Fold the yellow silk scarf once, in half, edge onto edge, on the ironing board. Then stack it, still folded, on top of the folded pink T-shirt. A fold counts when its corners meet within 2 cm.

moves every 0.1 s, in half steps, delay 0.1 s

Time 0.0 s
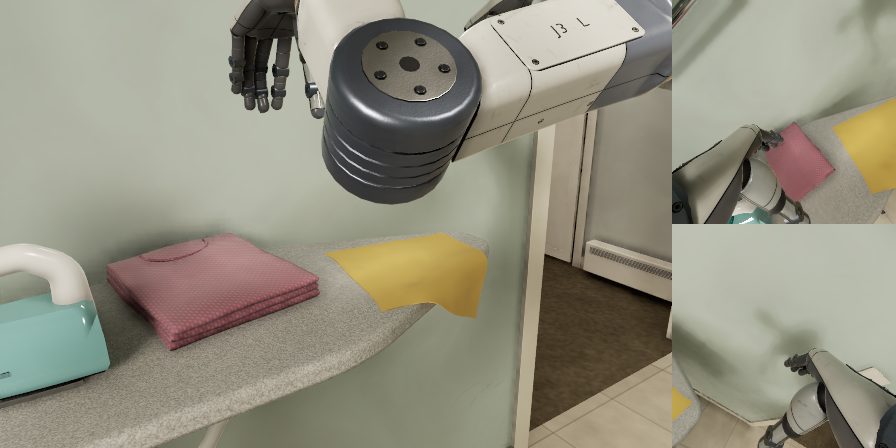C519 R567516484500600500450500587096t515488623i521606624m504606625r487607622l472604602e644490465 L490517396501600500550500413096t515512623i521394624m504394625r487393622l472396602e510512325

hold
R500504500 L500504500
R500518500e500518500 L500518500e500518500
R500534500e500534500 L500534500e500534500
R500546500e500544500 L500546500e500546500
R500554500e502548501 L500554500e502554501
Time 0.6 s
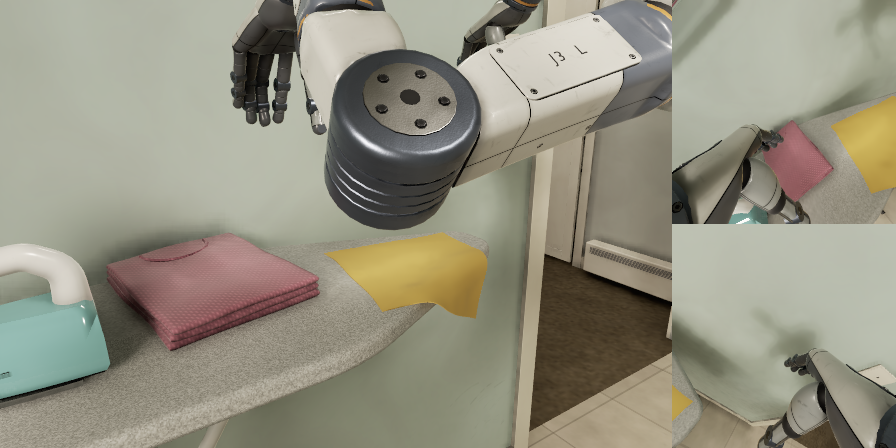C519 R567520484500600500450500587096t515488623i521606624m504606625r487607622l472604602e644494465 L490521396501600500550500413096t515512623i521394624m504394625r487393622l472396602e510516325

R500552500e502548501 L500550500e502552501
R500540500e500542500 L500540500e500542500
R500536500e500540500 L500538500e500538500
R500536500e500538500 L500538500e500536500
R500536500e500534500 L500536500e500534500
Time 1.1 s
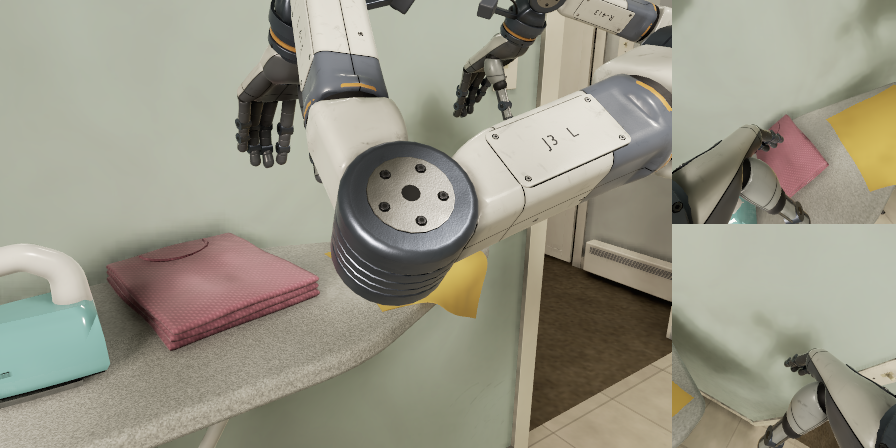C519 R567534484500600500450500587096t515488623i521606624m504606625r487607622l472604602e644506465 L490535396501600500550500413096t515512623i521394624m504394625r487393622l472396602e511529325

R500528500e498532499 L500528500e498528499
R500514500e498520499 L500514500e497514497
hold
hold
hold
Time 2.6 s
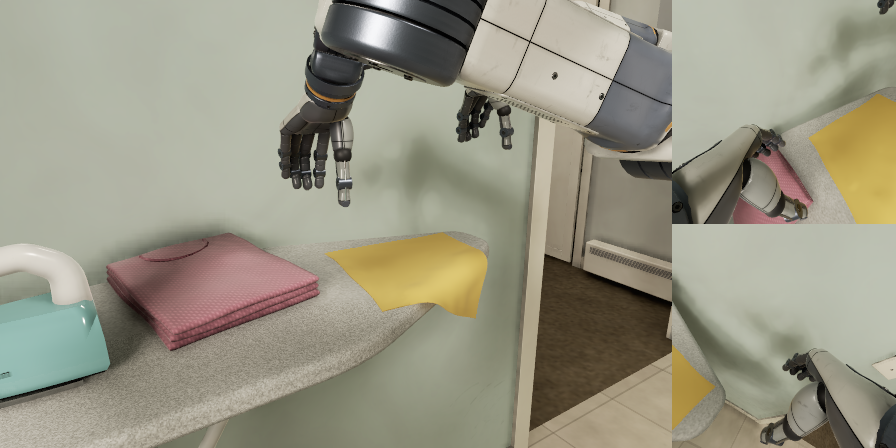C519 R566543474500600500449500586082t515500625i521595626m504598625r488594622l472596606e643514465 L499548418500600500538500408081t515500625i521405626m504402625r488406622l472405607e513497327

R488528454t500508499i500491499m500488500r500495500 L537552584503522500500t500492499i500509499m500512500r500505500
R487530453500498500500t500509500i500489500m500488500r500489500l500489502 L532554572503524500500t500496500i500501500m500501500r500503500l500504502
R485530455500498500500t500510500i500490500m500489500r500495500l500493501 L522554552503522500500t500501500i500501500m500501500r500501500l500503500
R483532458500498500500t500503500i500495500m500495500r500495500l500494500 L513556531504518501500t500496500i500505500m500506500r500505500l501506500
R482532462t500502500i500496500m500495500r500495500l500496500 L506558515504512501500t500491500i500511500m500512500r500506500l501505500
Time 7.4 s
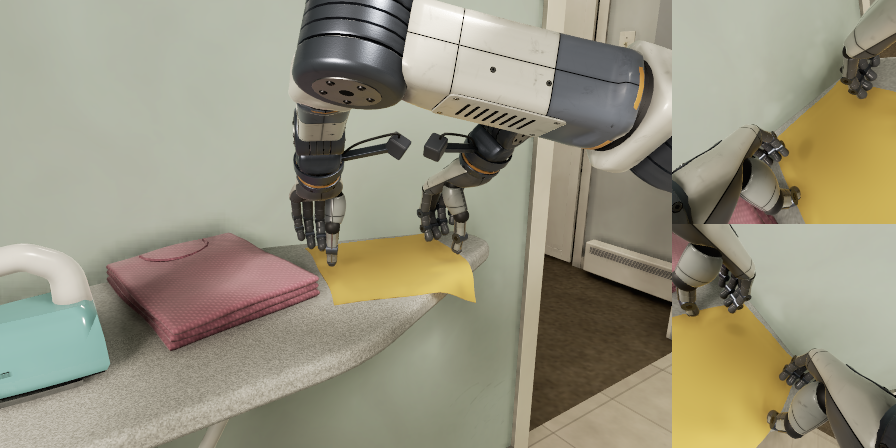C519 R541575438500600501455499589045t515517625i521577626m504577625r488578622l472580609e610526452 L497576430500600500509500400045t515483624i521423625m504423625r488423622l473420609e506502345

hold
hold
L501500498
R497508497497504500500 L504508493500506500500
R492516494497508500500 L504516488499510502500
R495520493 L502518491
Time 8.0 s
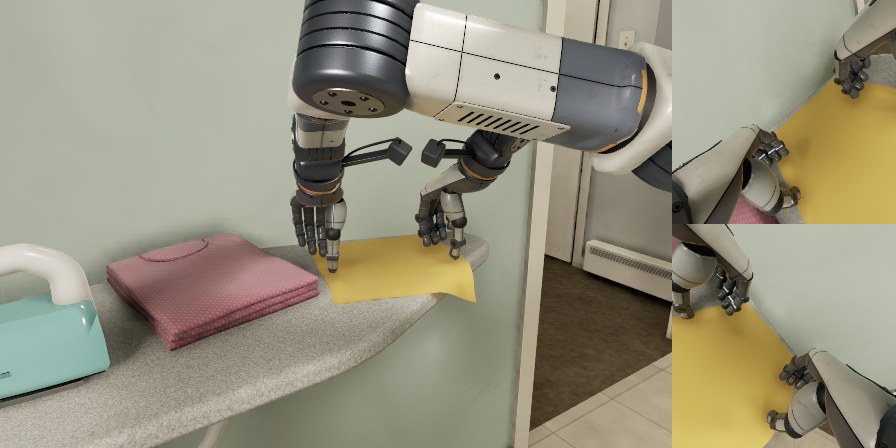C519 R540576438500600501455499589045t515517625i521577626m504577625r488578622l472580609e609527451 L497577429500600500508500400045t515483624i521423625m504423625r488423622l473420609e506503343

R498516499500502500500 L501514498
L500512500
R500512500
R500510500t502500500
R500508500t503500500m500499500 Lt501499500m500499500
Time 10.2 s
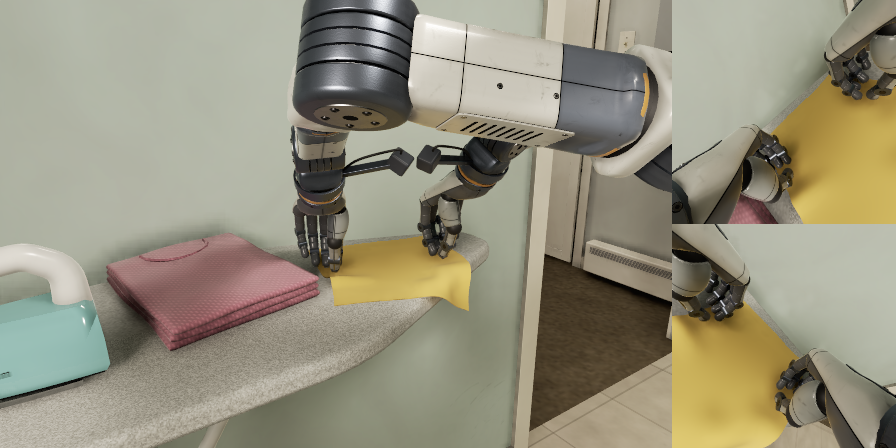C519 R540578436500600500458500591008t516542621i521560624m504570624r488565622l473567609e608527450 L498579426500600500504500400007t516458621i521438623m504435624r488436622l472434609e506505341

Rt500501501m500496500r500495500l500495500 Lt500500502r500505500
R500504500t500503500i500496500m500495500r500495500l500495500 L500504500t500496500i500504500m500505500r500505500l500505500
R500506500t500505500i500494500m500495500r500495500l500494500 L500508500t500494500i500505500m500505500r500505500l500505500
Rm500495500r500495500 Lt500493499i500505500m500505500r500505500l500505500
R499508502i500494500m500495500r500495500l500494500 Li500505500m500505500r500505500l500506500
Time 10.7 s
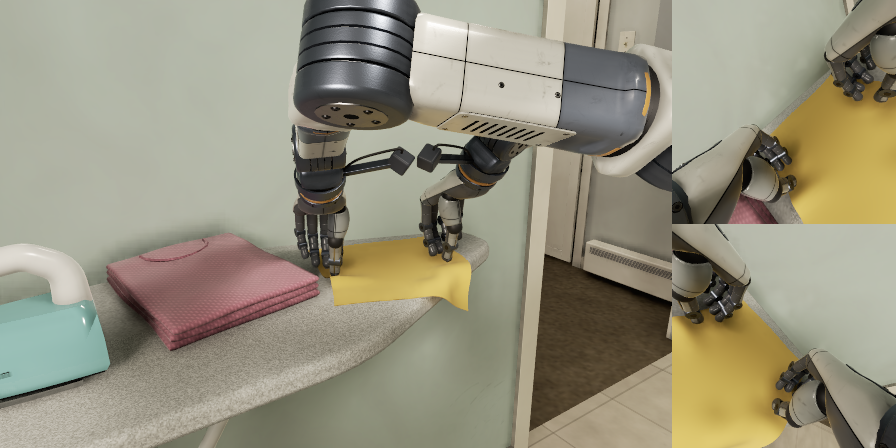C519 R540578435499600500458500591013t515534625i521559626m504564625r488558622l472559609e608527450 L499579426500600501504501400012t515467625i521439625m504440625r487442622l472441609e506505341

Rt500506500i500494500m500495500r500494500l500494500 Lt500498499i500505500m500505500r500505500l501506500
Rt501502499i500494499m500495500r500495500l500494500 Li500505500m500505500r500505500l501506500
Ri500494499m500495500r500494500l501494500 Li500506500m500506500r500506500l500506500
R500508503t501501499i500494499m500495500r500495500 Li500507500m500506500r500506500
R500506503m500495500 L498510496i500507499m500506499
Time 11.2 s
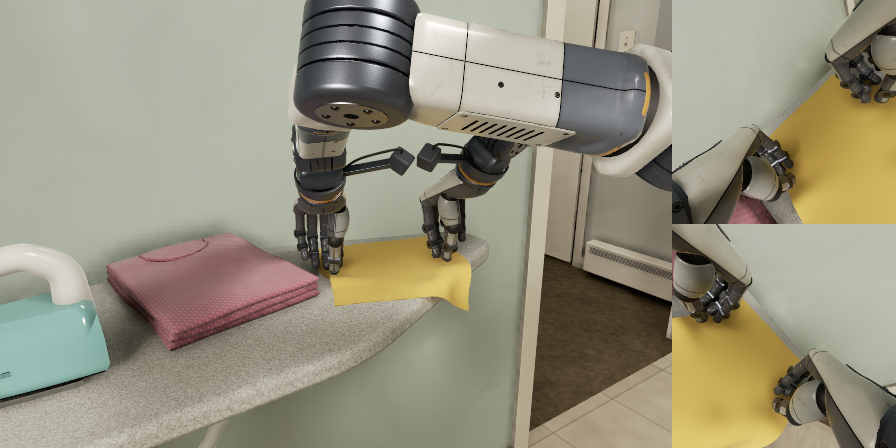C519 R540578435500600499458501591004t514534625i521550625m504556625r488550622l472551610e608527450 L498579427500600501504501400003t515465624i521445626m504447626r487450622l472450610e506505342

Rm500495500 Li500507498m500506499
Rm500495500 Lt501492498m500502499
Rm500494500 L500510497t501485496i499506498m500503498
R502508501m500494500 Lt502481493i499507497m500504497
R500508500t501509497i500498499m500498498 L500510497
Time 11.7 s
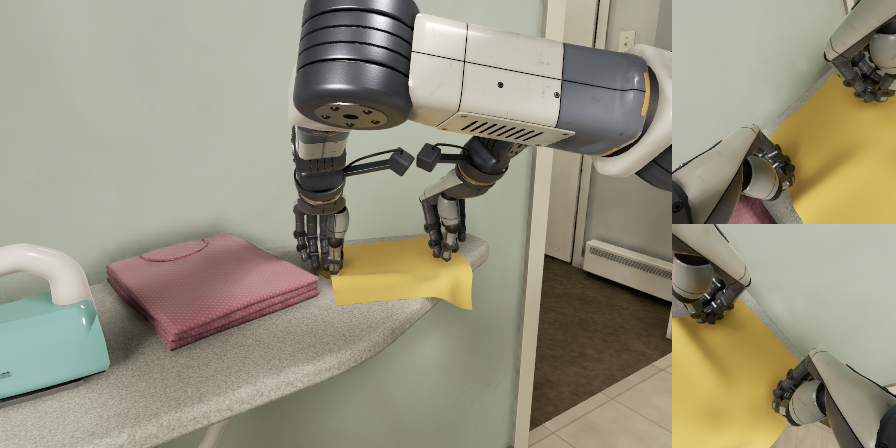C519 R540578436499600500458500591000t515534625i521547625m504550626r488547622l473549610e608527450 L498579427500600501504501400000t515462624i521452625m504450625r487454622l472451609e506505342

Rt501516495i499494497m500498497 Lt502484494m501504498
R501508498t502520493i499492496m500497497
hold
Lm500503499
hold
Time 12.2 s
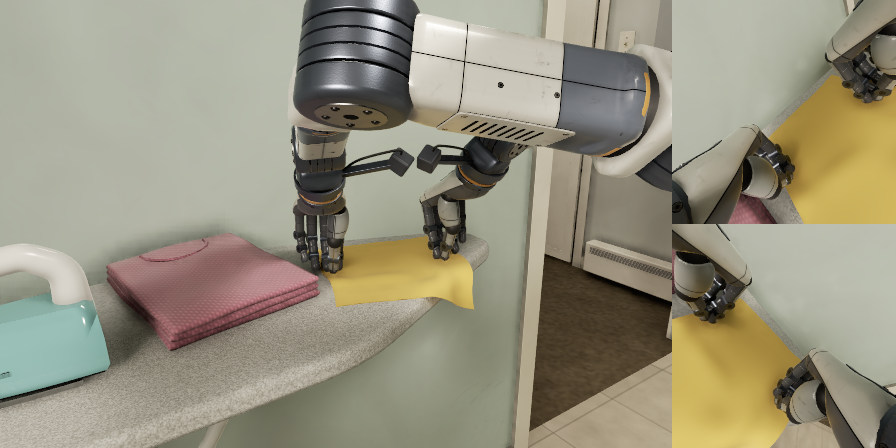C519 R540578435500600499458500591000t514540623i521548624m504548624r488547622l473549610e608528450 L498579427500600501505501400000t514459623i521452625m505452624r487454622l472451609e506505342

hold
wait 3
R498506506 L498508499498498499500
R496506512500496500500 L497508500498496499500
R492504519500492500500 L496508505500494500500
R490504525501490498500 L494506508499490502500
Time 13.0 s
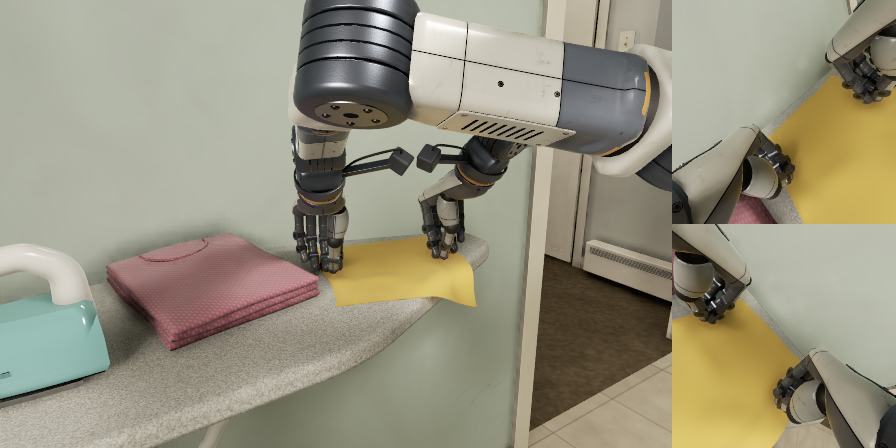C519 R539578436499600499456501590000t514541623i521548624m504548624r488547622l473549610e608527450 L498579427500600501507501400000t514459623i521452625m504453624r487454622l472451609e506505342

R489504530501488498500 L492506509499488502500
R488504531500488500500 L491506511500488500500
R489506530500488500500 L491506511500488500500
R490506525500490500500 L491506508500490500500
R493504518500494500500 L493504505500492500500
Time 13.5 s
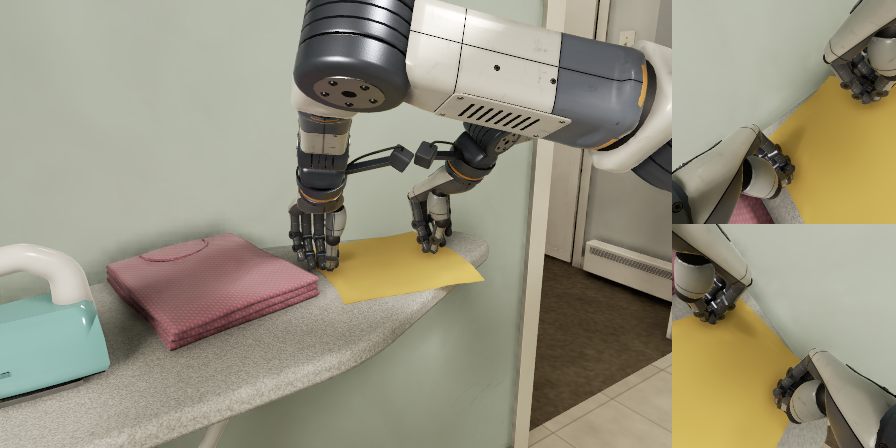C519 R536578443500600499447501584000t514541623i521548624m504548624r488547622l473549610e611526452 L497579429500600500517500401000t514459623i521452625m504453624r487454622l472451609e506502345

R497504510
hold
hold
hold
R500492503 L499492502
R500480503t503514495i499492497m500499500l499500500 L500480500t503487495r500499500l500499500
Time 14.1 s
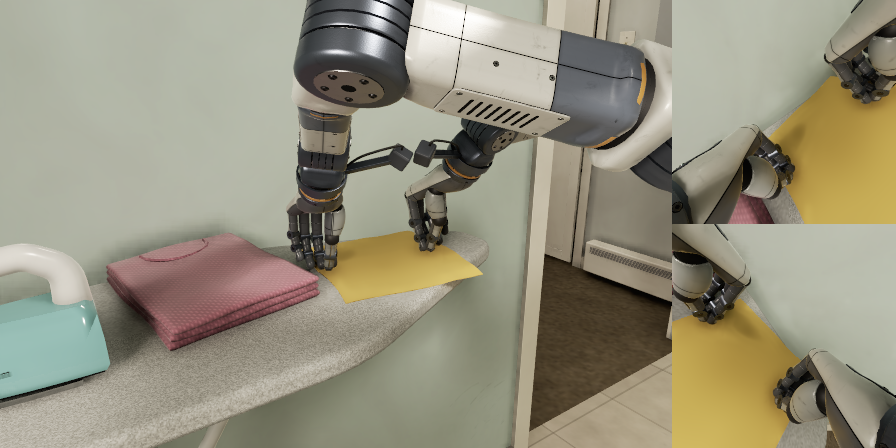C519 R536578445500600499445501584000t514541623i521548624m504548624r488547622l473549610e612526453 L496579429500600501519500402000t514458623i521452625m504453624r487454622l472451609e506501346

R511484499499510504500t502502499i500503501m500508502r499509502l496509502 L507486495501492496500t502499499i500497500m500492501r499491501l497491502
R521498496498520509500t501478503i501524504m499523503r498527503l496526503 L513498490502486491500t501522503i501473504m499477503r498473503l498476503
R514504499498514509500t501467502i500538501m498539501r499536501l499536500 L511504493501488493500t501533503i500465502m499461502r500460501l500462499
Rt500464501i500534499m500532500r500533498l502530497 L504502498t500536501i499465499m500470500r501467499l503469497
R500500500500502500500t500478499i498519498r502519497l504518496 Lt500522499i499481497r502482497l503483497
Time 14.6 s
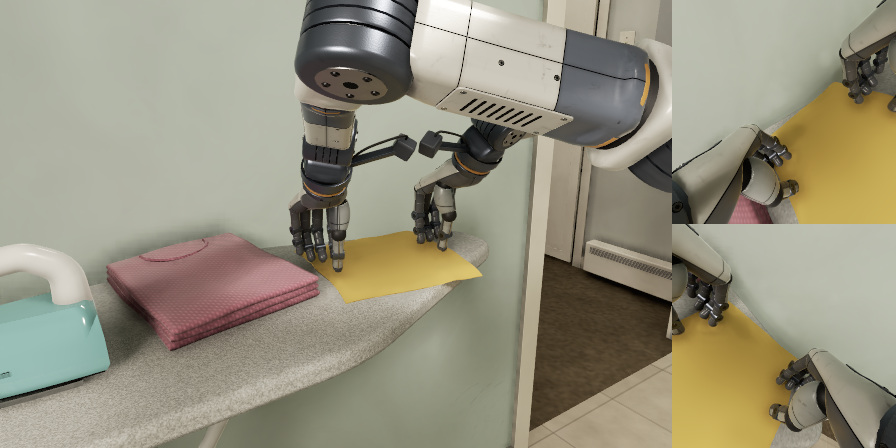C519 R538576444495600498453499588029t515526625i523569628m503570627r486571625l468573613e614526454 L498577428504600501526500404029t515475626i522429629m503431627r486429625l469428612e507500344

Ri499509498m502508499r501509498l503509497 Li499491498m501491499r501493498l502494498
Lm500494499l501498499
Ll500497499
Lr500499500l500499500
hold
R500502500 L500502500l500499500
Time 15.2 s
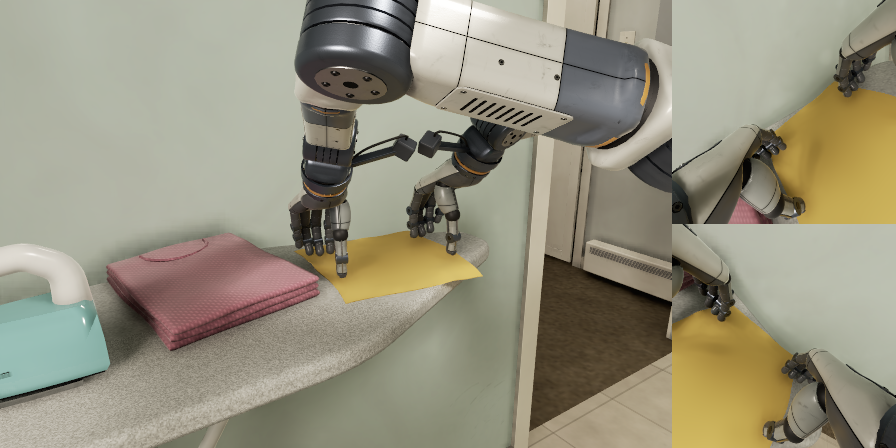C519 R538576444495600498454499589072t515503624i521590625m504591625r487590622l473592608e613526454 L498577428504600501527500404072t515497625i521410626m504409625r487410622l472408608e507500344

R498510499 L501508498
R497516497498498499500 L501514498501500498500
R497516497 L503516500
R500514497 L500514500
R500516497 L500514500
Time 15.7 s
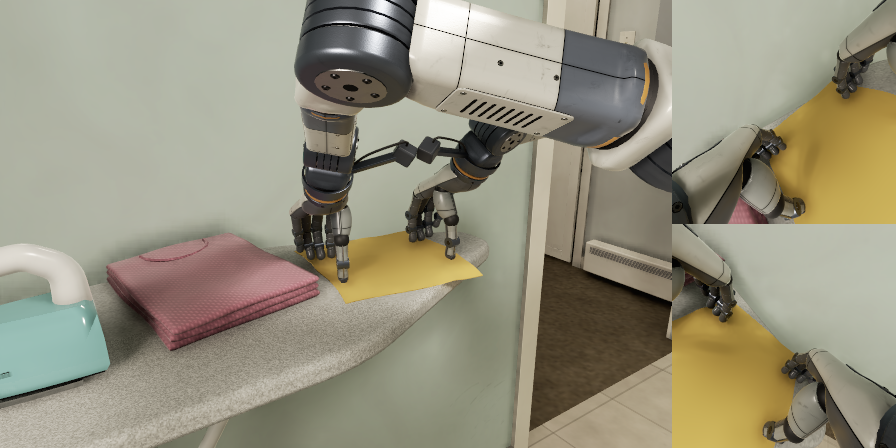C519 R538578444495600498453499588072t515503624i521590625m504590625r487590622l473592608e613527454 L499579428505600502527501404073t514497624i521410626m504410625r487409622l472407608e506501344

R500514497
R501512498 Lm501500501
Rm500500501 L498510496t501498500
R500510497498500499500 Lt502497500
hold
hold
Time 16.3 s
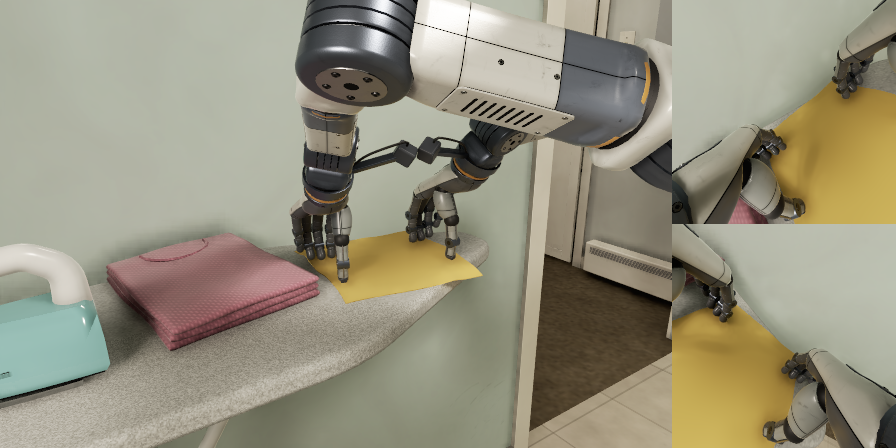C519 R538578444495600498453499588072t515503624i521590625m504591625r487590622l473592608e613527454 L499579428505600502527501404073t515498624i521410626m504410625r487409622l472407608e506501344

Ri500499500r500496500l500497501 Lt501495501i500503500m500503501r500503500l500503501
R501510496t501507500i500496500m500498500r500494500l500495501 L501510496t500492501i500502500m500502500r500505500l500505501
R502510494t501514500i500492500m500496500 L502510494t501485500i500505500m500504500
R504510493500500500500t501520499i500490500m500494500l500497500 L502510491t501480499i500507500m500505499
R504510493t501519499i500492500m500492500r500497500l500497500 L501510493t501481499i500507500m500505500r500502500l500501500
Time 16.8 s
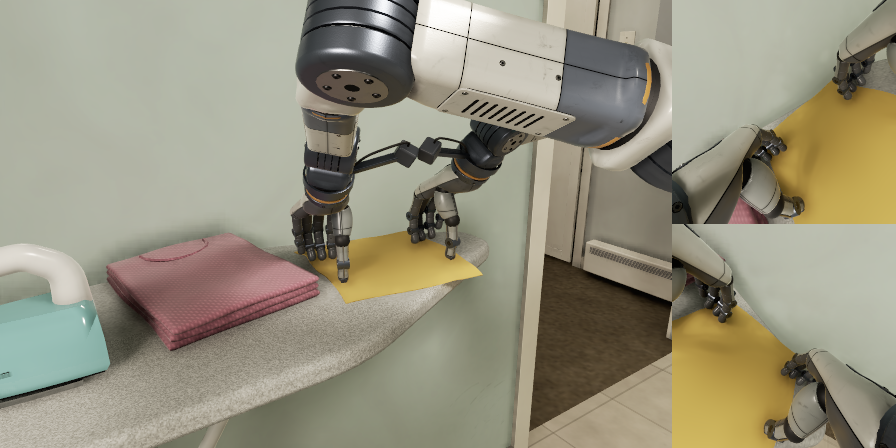C519 R538578444495600498453499588065t514507624i521585625m504590625r487585622l473587609e613527454 L499579428505600502527501404067t514494624i521414626m504411625r487414622l472413609e507501344

R502510494t502518499i500493500m500492500r500495500l500495500 L499510494t501481499i500507500m500507500r500504500l500504500
R503510497t502516498i500492499m500491499r500493500l500493500 L499508494t501483498i500507499m500508500r500507500l500507500
R503510497t502515498i500492499m500491499r500492500l500493500 L501508493t501484498i500508499m500509500r500508500l500507500
R501508496t501512498i500493499m500491500r500492500l500493500 L501508493t501487497i500508499m500510499r500508500l500507500
R502508494i500495500m500493500r500493500l500494500 L502508491i500506499m500510499r500507500l500507500
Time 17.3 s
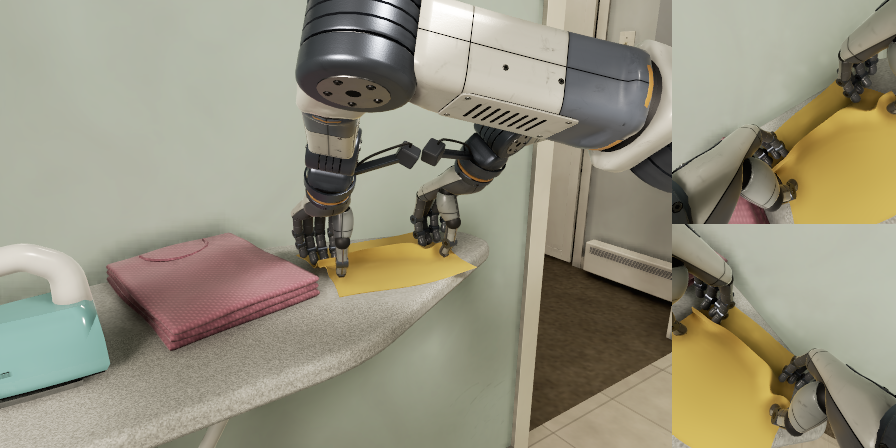C519 R539578442495600498453499589034t516527623i521572624m504579624r487576622l473578609e613527454 L500579426505600502527501404035t516472623i521426625m504419625r488422622l472420609e507502342

R504508493t500501500i500498500m500494500r500494500l500494500 L502508491t500498500i500504500m500508500r500507500l500507500
Rt499497501m500494500r500495500l500495500 Lt499515503i500495501m500501501r500498500l500498500
R500500500500500500500t499495501r500496500l500496500 L500500500500500500500
R499500502
Rt500498501m500497501l500498500 Lt500510501
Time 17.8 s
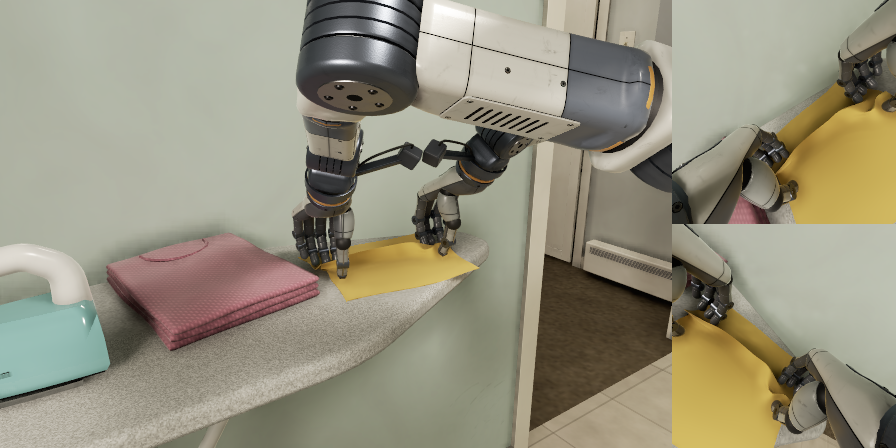C519 R539578442494600499454498589027t516530623i521569624m504574624r487568622l473571609e613527454 L500579426505600503527502404035t515475623i521426625m504425625r487425622l472423609e507502340

Ri500499500r500499500 Lt500508501
Rm500498500 Lt500507501
Rr500498500l500498500 Lt500506500
Ri500500501m500498500 Lt500505500
Rt500498500
Rr500499500l500499500
L498506499t500498500i500502500m500501500r500506500l500506500
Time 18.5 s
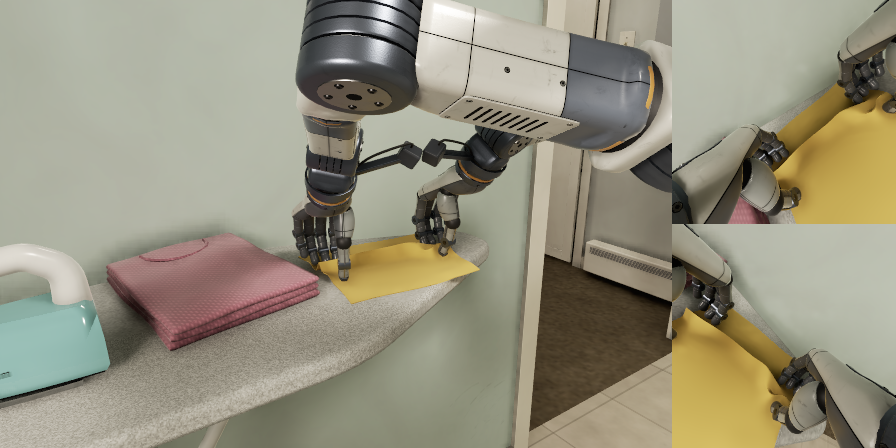C519 R539578442494600499454498589026t515528623i521568625m504571625r487565622l472567609e613527454 L500579426505600503527502404045t515484624i521424625m504424625r487423622l472422609e507502341

R500506500t500497501i500501500r500503500l500503500 Lt500492500i500504500m500502500
Rt500496501i500502500m501500500r500506500l500506500 L500508497t501488498i500506499m500503499
R501508498500500500500t500496501r500506500l500506500 Lt501488498i500505499r500503500l501502500
R500508497t500498501i500499500m500498500r500502500l500502500 Lt501483497i500507499m500504499r500503500l501502500
Ri500499500m499500500r500496500l500496500 L498506499t501486498m500504500l500503500
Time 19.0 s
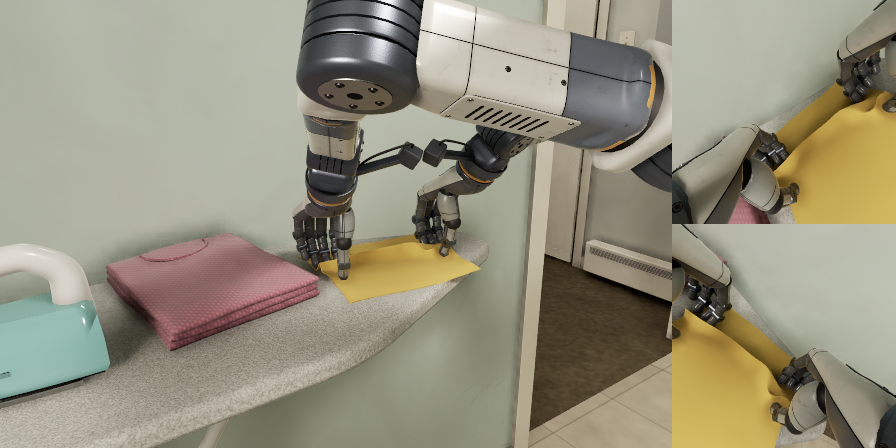C519 R539578442494600500454497589028t515527624i521570625m504571625r487570622l472572609e613527454 L500579425505600502527501404035t515479623i521430625m504427624r488429622l472428609e507502341

R501508496t500504500i500497500m500498500r500495500l500495500 L501506496t501488498i500505499m500505500r500503500l500503500
R502508494t501510498i500494499m500496499r500495500l500495500 L501506493t500492499i500505499m500506500r500504500l500504500
R502508494t502515496i500491498m500495499 L502506491t500494499i500505499m500506500r500504500l500504500
R501508496m500494499r500498500l500498500 L502508491t500495499i500505500m500506500r500504500l500504500
R501506496t501509497i500495498r500498500l500498500 L502508491t500495499i500504500m500506500r500504500l500504500
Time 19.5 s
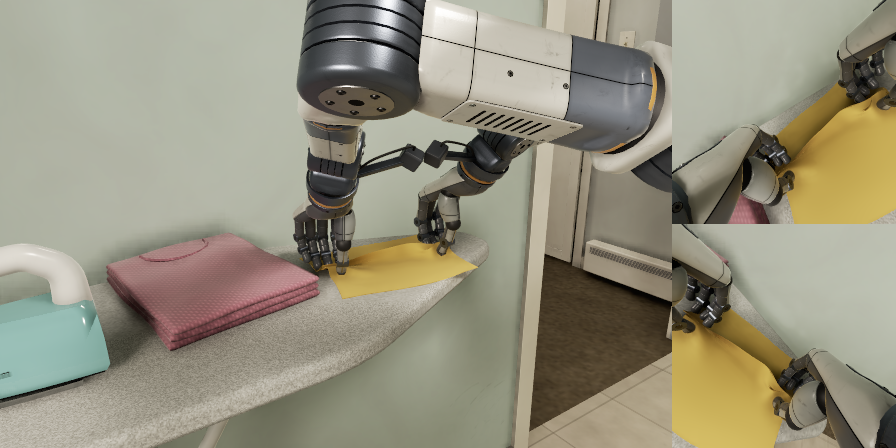C519 R539578441494600500454497589012t516538622i521562624m504568624r487565622l472567609e613527453 L500579425504600504526502404012t516462621i521438623m504432624r488435622l472433609e507503339

R502506494500500500500t500505499i499496499m500495500r500497500l500497500 L502510491i500504499m500506499l500503500
R502506494 L503510490t500496499i500504499m500506499r500503500l500503500
R502508494i500497500m500497500 L502510488t500495499i500504499m500506499r500503500l500503500
R502508494t500503499i500496500m500497500r500498500l500498500 L502510488
R504508493r500498500 L502510488i500505499r500502500l500502500
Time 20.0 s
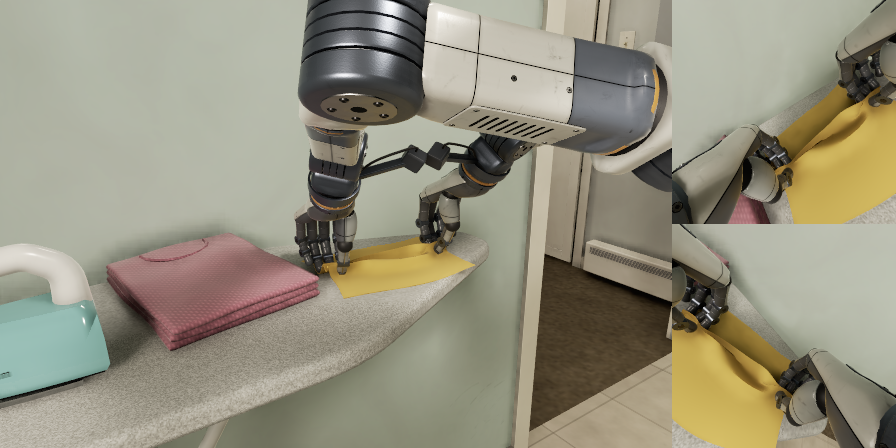C519 R539578440494600501454496589003t516544620i521560624m504564624r487562622l472563609e612527453 L501579424505600504526503404003t516458620i521441624m504437624r488440622l472438609e507504337

R504508493t500504499i500495499m500496500r500498500l500498500 Lt500497499m500504499r500502500l500502500
R504508493r500498500l500498500 L500510490i500506499
Rt500505499 L502510491t500497499
Rt500505498i500494498m500497500r500498500l501498500 L502510491r500501500l500501500
R503510497t500506498 Li499507498m500503500
